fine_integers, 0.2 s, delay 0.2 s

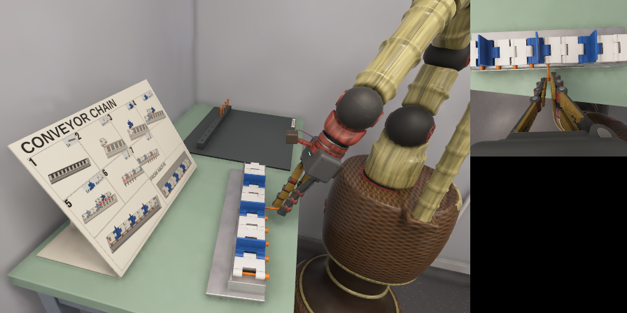R 335 387 57, 36 9 -93, 24 -97 0, 8. Camera 310 915 485, 24 -83 -51, -95 -32 6
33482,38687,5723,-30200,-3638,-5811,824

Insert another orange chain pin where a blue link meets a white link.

34466,38916,5792,-30202,-3636,-5805,0
